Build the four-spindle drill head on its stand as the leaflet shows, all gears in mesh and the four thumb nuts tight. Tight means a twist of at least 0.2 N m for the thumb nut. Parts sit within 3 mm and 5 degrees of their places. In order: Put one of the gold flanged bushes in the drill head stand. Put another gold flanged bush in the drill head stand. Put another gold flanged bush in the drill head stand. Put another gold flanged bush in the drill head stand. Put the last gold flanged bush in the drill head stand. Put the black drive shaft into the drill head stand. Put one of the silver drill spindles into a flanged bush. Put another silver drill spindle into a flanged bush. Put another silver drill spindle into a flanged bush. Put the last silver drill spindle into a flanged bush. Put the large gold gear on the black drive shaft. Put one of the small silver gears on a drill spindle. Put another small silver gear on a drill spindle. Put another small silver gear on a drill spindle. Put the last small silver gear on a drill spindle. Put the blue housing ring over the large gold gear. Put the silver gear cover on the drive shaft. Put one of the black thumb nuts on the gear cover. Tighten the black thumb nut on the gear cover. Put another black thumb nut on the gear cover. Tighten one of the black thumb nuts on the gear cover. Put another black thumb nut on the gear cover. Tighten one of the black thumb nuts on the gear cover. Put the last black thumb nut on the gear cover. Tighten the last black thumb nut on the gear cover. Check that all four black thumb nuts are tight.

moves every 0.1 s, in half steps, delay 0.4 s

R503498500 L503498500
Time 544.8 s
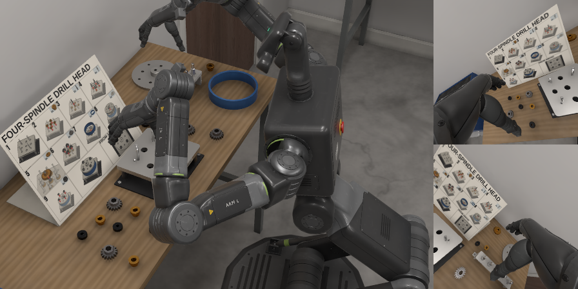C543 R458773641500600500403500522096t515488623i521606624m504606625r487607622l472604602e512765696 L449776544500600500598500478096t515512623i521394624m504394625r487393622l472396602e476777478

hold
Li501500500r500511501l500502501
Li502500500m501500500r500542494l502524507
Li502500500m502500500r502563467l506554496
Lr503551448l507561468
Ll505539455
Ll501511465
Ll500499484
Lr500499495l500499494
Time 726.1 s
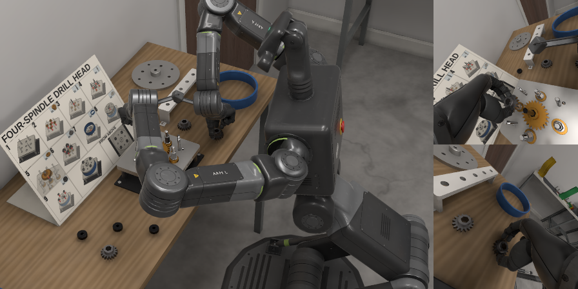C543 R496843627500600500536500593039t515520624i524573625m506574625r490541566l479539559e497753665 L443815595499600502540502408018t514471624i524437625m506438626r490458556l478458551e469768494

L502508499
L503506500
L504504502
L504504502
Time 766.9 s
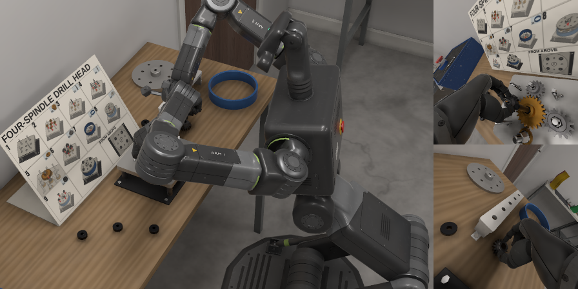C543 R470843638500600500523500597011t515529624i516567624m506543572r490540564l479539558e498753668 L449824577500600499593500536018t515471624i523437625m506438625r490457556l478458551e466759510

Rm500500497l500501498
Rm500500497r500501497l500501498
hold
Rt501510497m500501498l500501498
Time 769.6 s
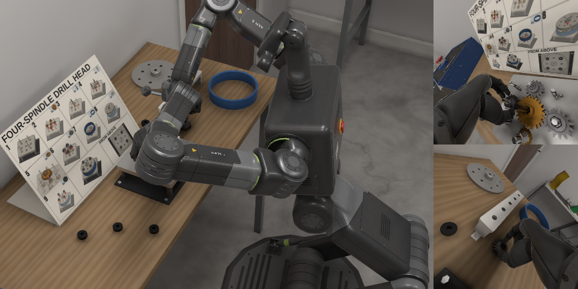C543 R470842638500600500523500597011t515529624i515566625m506545562r490543556l478542551e498753668 L449824578500600499593500536032t515477625i523430626m506430625r490460565l479461559e466759510

R502500499
R502502499
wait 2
Rt500501500i500499500m500498512r500497510l501497509
Rt500504500i500496500
hold
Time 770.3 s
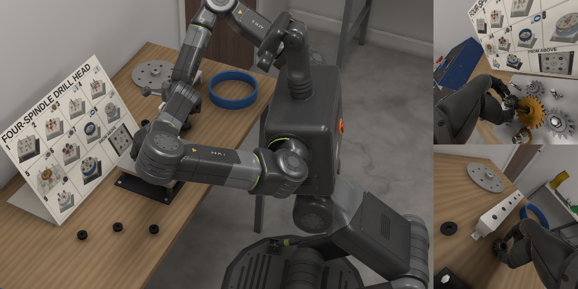C543 R470843638500600500523500597014t515528624i515568625m506545562r490543556l478542551e498753668 L449824578500600499593500536032t515477625i523430626m506430625r490460566l479461559e466759510

Rt500499500i501500500
Rt500503499i501496499l500501500
Rt500508498i501492498m500500497r500500498l500501498
Rt501511497i501489497r500500497l501500497
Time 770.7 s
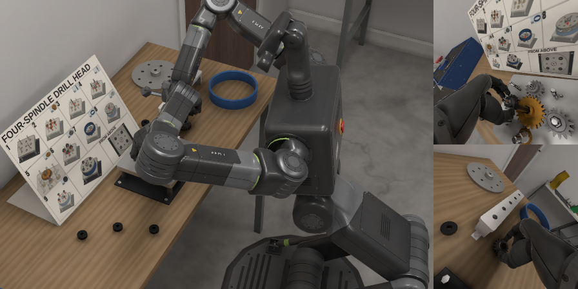C543 R470843638500600500523500597012t515528624i515568625m506543571r490540563l479539558e498753668 L449824578500600499593500536032t515477625i523430626m506430625r490460566l479461559e466759510

Rm500500497l501500497
Rt501511497m500500497r500500497
Rm500500497r500500497l500500497
Rm500500497
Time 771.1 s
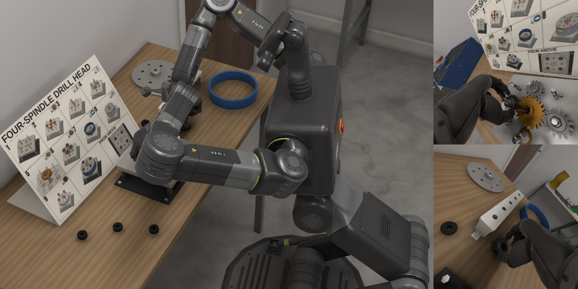C543 R470843638500600500523500597011t515529624i515566625m506543574r490540565l479539559e498753668 L449824578500600499593500536032t515477625i523430626m506430625r490460566l479461559e466759510

Rm500500497r500501497l500500498
Rm500500497r500501497l500501498
hold
Rm500500497r500501498l500501498
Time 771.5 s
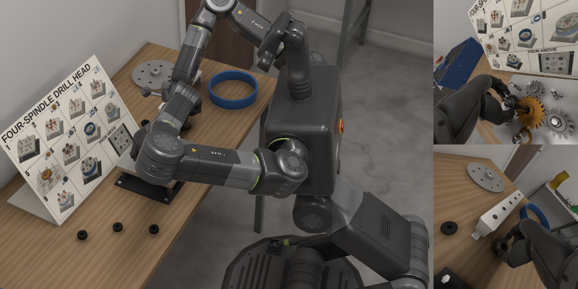C543 R470843637500600500523500597010t515530624i515566625m507544569r490540561l479539556e498753668 L449824578500600499593500536032t515477625i523430626m506430625r490460566l479461559e466759510

hold
hold
Rm500501499r500501499l500501499 L500492500
L501486502
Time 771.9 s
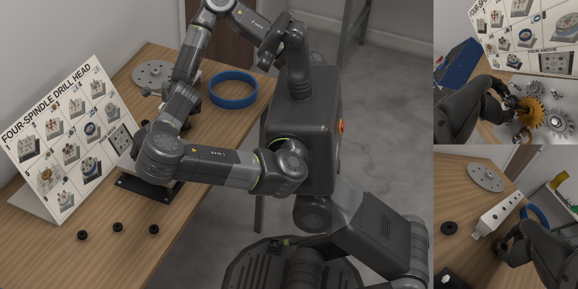C543 R470843637500600500523500597010t515530624i515566625m507544566r490541558l479540553e498753668 L449824578500600499593500536032t515477625i523430626m506430625r490460566l479461559e466759510

L503476500
L504468499
L503456497
L502450499
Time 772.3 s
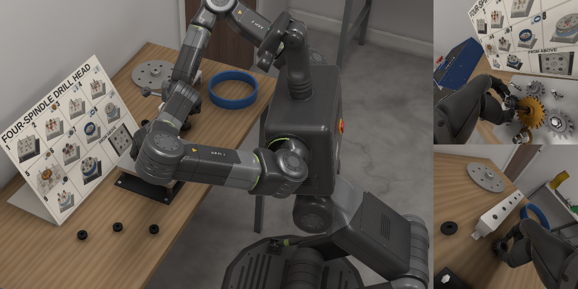C543 R470843637500600500523500597010t515530624i515566625m507544563r490542557l478541551e498753668 L449823578500600499593500536032t515477625i523430626m506430625r490460566l479461559e466759510

L502452496500502500500
L502458490500504500500
L501474483500510500500e515490471
L502486477500518500500
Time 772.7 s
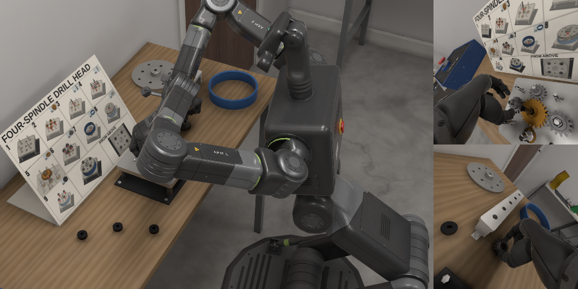C543 R470843637500600500523500597010t515530624i515566625m507544563r490542556l478541551e498753668 L449816577500600499593500536032t515477625i523430626m506430625r490460566l479461559e468756509

L502494472500520500500
L504496470500520500500
R501492502 L504498468500520500500
R501482502 L505498469501522502500
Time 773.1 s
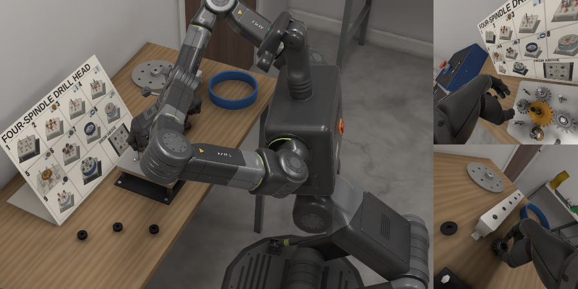C543 R470843638500600500523500597010t515530624i515566625m507544563r490542556l478541551e498753668 L449809575500600499595500531032t515477625i523430626m506430625r490460566l479461559e470753505

R501468502 L504498468501522502500
R501456502 L504498468500520500500
R503442500 L502500469500520500500
R503434497 L504500470500520500500
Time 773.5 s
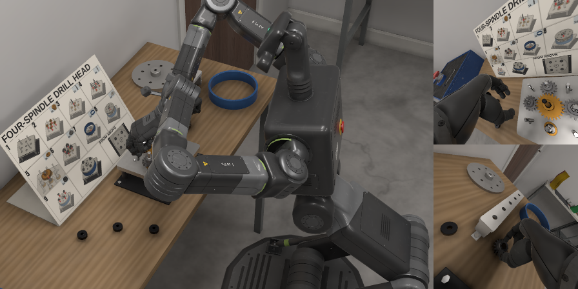C543 R470842638500600500523500597010t515530624i515566625m507544563r490542556l478541551e498753668 L449809568500600499599500516032t515477625i523430626m506430625r490460566l479461559e473756495

R502438493502492499500t502510498r500501499 L505502472500520500500
R501450489502484499500 L505504472500520500500
R501462483500478500500 L505504475500520500500
R503468482500474500500 L503502479500520500500
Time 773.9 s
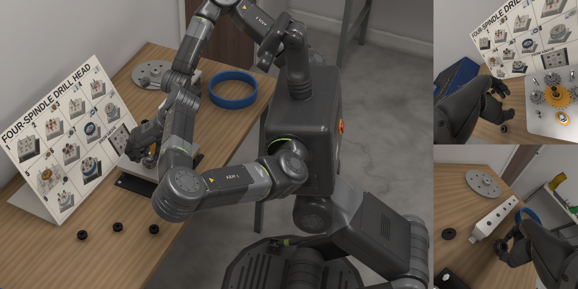C543 R470833638500600500523500597010t515530624i515566625m507544563r490542556l478541551e502749670 L450809562500600500600500501032t515477625i523430626m506430625r490460566l479461559e478760484

R503472479500472500500 L503502482500520500500e527518464
R503472479500472500500 L503504482500520500500m500499500e528518465
R500470479500472500500 L504504480500520500500
R500472479500472500500 L506506482500520500500t500501500i500499500
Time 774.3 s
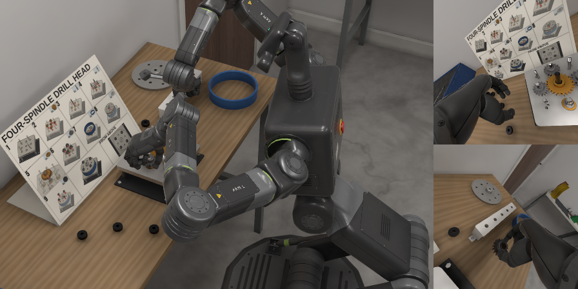C543 R470823635500600500512500599010t516530624i515566625m507545563r490543556l478541551e505744669 L450810556500600500599500486032t515477625i523430626m506430625r490460566l479461559e483766475

R500470479498472501500e513482494 L505506485500522500500
R502472477498472501500 L507506483500522500500
R502474475500472500500 L507506483500520500500
R502476475500472500500 L507508483500520500500m500499500
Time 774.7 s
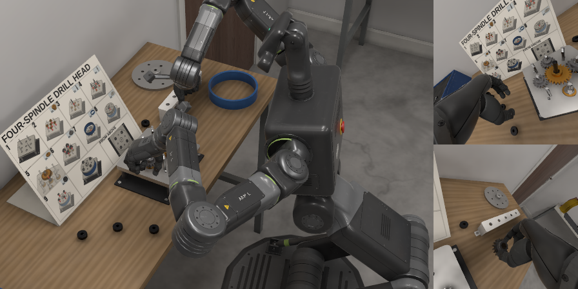C543 R470817630501600500491500600010t516530624i515566625m507545563r490543556l478541551e507741668 L450812552500600500596500472032t515477625i523430626m506429625r490460566l479461559e489770468

R500480476500472500500 L505508485500520500500
R500484476498472501500 L505506485500520500500i500499500
R502486475498472501500 L507506483500520500500t500501500
R502488475500472500500 L507508483500520500500
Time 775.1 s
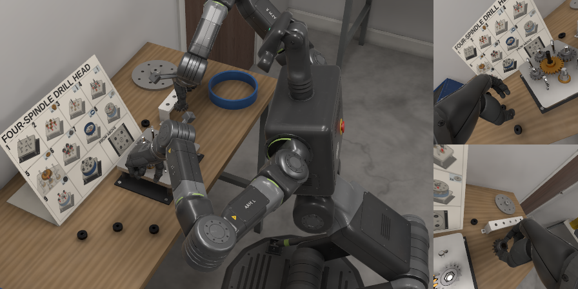C543 R470812624500600500471500596010t516530624i515566625m507545563r490543556l478541551e509738667 L451813548500600500590500457034t515478625i523429626m506429625r490460566l479461559e494775462

R501490473500472500500 L507508483500520500500m500499500
R499492472500472500500 L507508483500522500500
R501494470498472501500 L505508485500520500500t500501500i500499500
R504494470498472501500t500511497 L505508485500520500500
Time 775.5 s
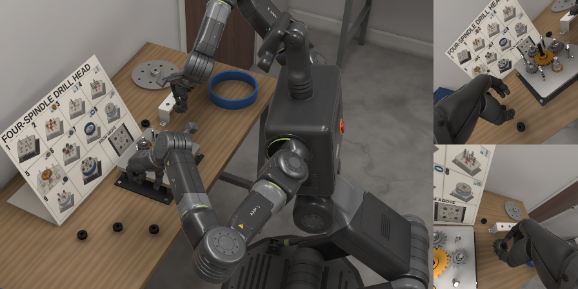C543 R470809619500600500452500588010t516530624i515566625m507545563r490543556l478541551e510737667 L452815544500600500583500445035t515478625i524428626m506428625r490460566l479461559e500779458

R502494472500472500500e501496492 L505508485500520500500
R501492470500472500500 L507508483500520500500t500501500m500499500
R501492470500472500500 L506508482500520500500
R501492470498472501500 L504506483500522500500
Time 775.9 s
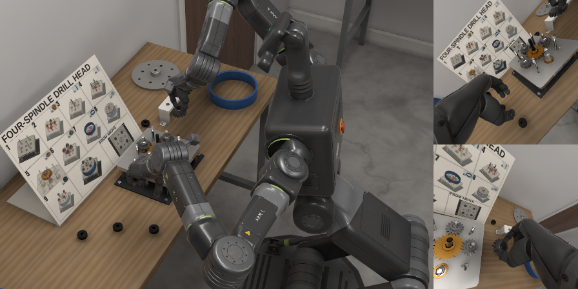C543 R469808613500600500435500576010t516530624i515566625m507545563r490543556l478541551e509737666 L453818541500600500574500433036t515479625i524428626m506427626r490460566l479461559e505783455

R501492470498472501500 L505506485500522500500i500499500
R501492470500472500500 L505508485500520500500t500501500
R501494470500472500500 L505510485500520500500
R499494472500472500500 L505510485500520500500m500499500
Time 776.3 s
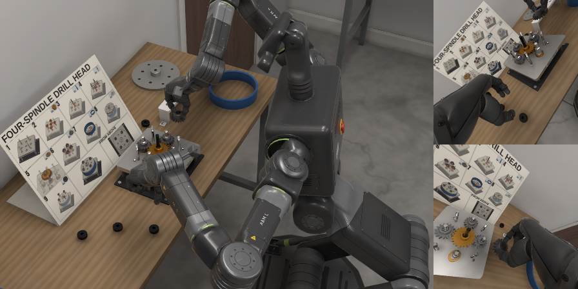C543 R469807606500600500421500561010t515530624i515566625m507545563r490543556l478541551e509736664 L454820537500600500563500422038t515479625i524427626m506427626r490460566l479461559e509786453

R499494469498474501500 L504510486500520500500
R496494461498474501500 L502510487500520500500
R494498453500474500500 L504520489500520500500
R490500443500476500500e481504463 L504530489500518500500
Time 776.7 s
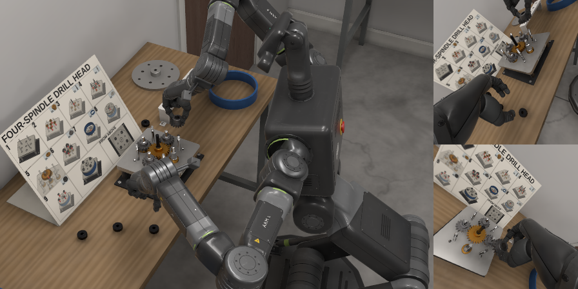C543 R469806599500600500410500544010t515530624i515566625m507545563r490543556l478541551e508737664 L454822534500600500550500414039t515480625i524426626m506426626r490460566l479461559e512788452

R491510447500482500500e483504462 L505536493500514500500
R494520463498488501500 L503536497500510500500
R498524483 L503528503500506500500
R500518497498498501500 L503518503498504501500
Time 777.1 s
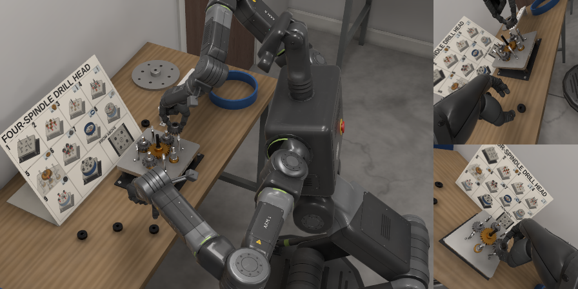C543 R468806591500600501403500526010t515530624i515566625m507545563r490543556l478541551e506739661 L455826531500600500537500407040t515480625i524426626m506426626r490460566l479461559e513789451

R503512503
L503500500500502500500
hold
hold
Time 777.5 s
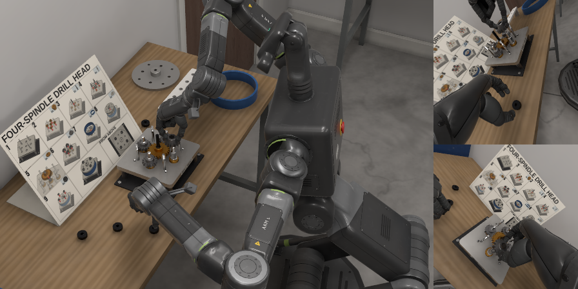C543 R466810583500600500402500519010t515530624i515566625m507545563r490543556l478541551e502740655 L455833530500600500531500405040t515480625i524426626m506426626r490460566l479461559e514790451

L503498503
L503498503
hold
hold
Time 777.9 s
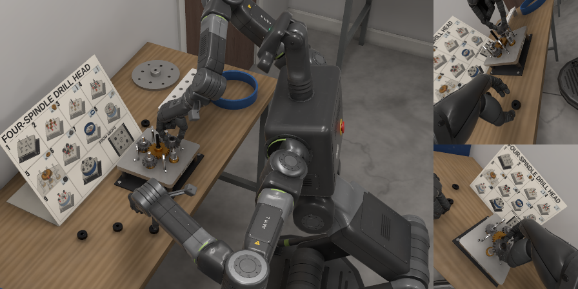C543 R466811583500600500402500519010t515530624i515566625m507545563r490543556l478541551e502741655 L455834530500600500530500405040t515480625i524426626m506426626r490460566l479461559e514790451

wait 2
R503500500499500498500
R504502499
R504504499
R506504500
R504506502
R503508500
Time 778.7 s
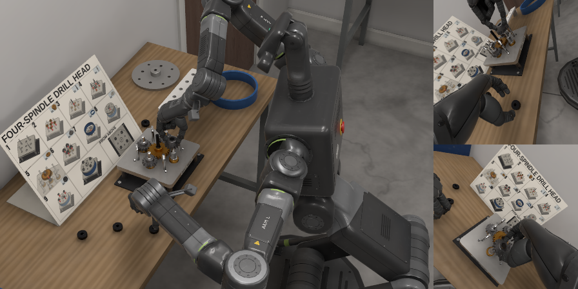C543 R466812583500600500402500519010t515530624i515566625m507545563r490543556l478541551e501741655 L455834530500600500530500405040t515480625i524426626m506426626r490460566l479461559e514790451

R503508500
R501508502
R503506503500498500500
R503506503
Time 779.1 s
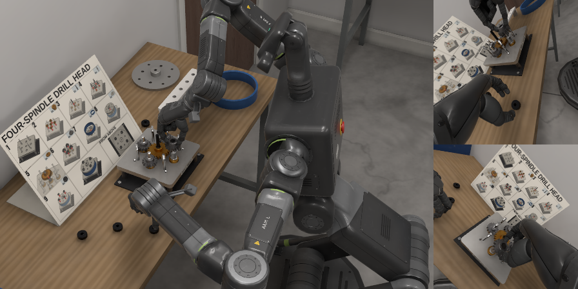C543 R467813583500600500402501519010t515530624i515566625m507545563r490543556l478541551e501742655 L455834530500600500530500405040t515480625i524426626m506426626r490460566l479461559e514790451

R503506503
R503508500
R503508500
R503508503
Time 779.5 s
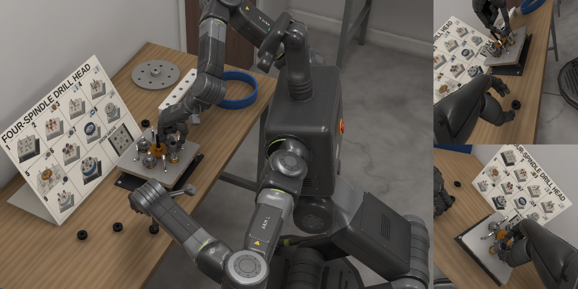C543 R467815583501600500402501518010t515530624i515566625m507545563r490543556l478541551e500743655 L455834530500600500530500405040t515480625i524426626m506426626r490460566l479461559e514790451

R503508503
R501506502
R503506500500494500500
R504506502500488500500
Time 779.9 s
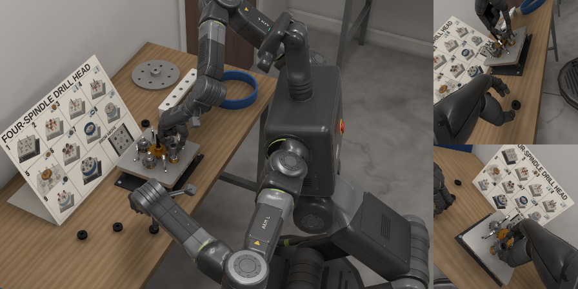C543 R467818583501600500402501518010t515530624i515566625m507545563r490543556l478541551e499744654 L455834530500600500530500405040t515480625i524426626m506426626r490460566l479461559e514790451

R503506503500486500500
R503504503500484500500
R503504500500488500500
R501506502
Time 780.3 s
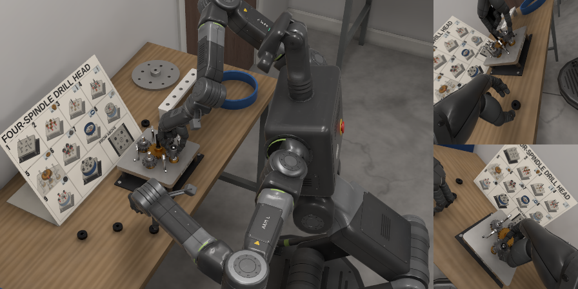C543 R467820583501600500401501515010t515530624i515566625m507545563r490543556l478541551e499745654 L455834530500600500530500405040t515480625i524426626m506426626r490460566l479461559e514790451

R501508502
R504508502
hold
hold
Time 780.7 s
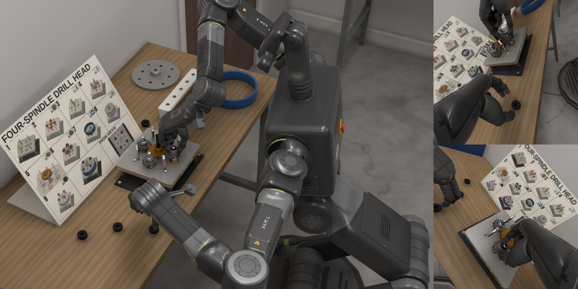C543 R467821583501600500400501506010t515530624i515566625m507545563r490543556l478541551e498746657 L455834530500600500530500405040t515480625i524426626m506426626r490460566l479461559e514790451

hold
hold
R501498502
R503498503
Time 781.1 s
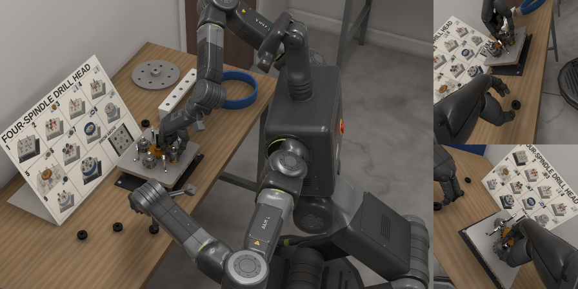C543 R467823583501600500400501506010t515530624i515566625m507545563r490543556l478541551e498747657 L455834530500600500530500405040t515480625i524426626m506426626r490460566l479461559e514790451

hold
hold
hold
hold
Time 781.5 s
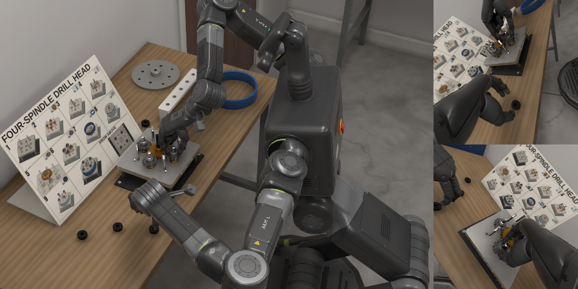C543 R467823583501600500400501506010t515530624i515566625m507545563r490543556l478541551e498747657 L455834530500600500530500405040t515480625i524426626m506426626r490460566l479461559e514790451

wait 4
R503500500
R503502500t500508498i501492499
R504502502t500503499i500497499
Rt500499500i500501500
Rt500498500
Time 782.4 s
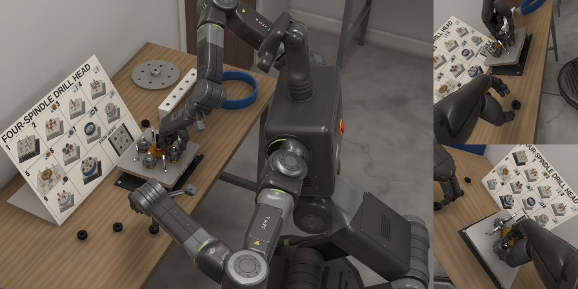C543 R467823583501600500400501506010t515530624i515566625m507545563r490543556l478541551e498747657 L455834530500600500530500405040t515480625i524426626m506426626r490460566l479461559e514790451

R501498502t500498500i500501500
Rt500498500i500501500
hold
hold
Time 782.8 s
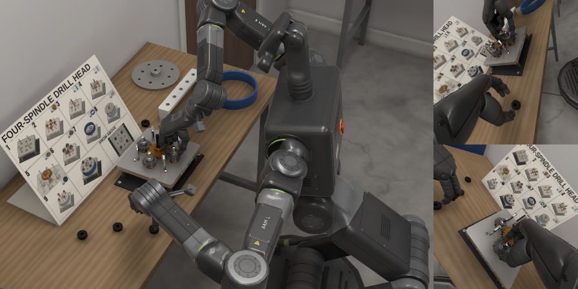C543 R467823583501600500400501506011t515530624i515568625m507545563r490543556l478541551e498747657 L455834530500600500530500405040t515480625i524426626m506426626r490460566l479461559e514790451

Rt500497500m500499504r500499502l500499502
Ri500499500m500499507r500498506l500498505
Rm500498507r500499504l500499504
Ri501500500m500500503r500497504l501498503
Rm500500502r500498504l501499504
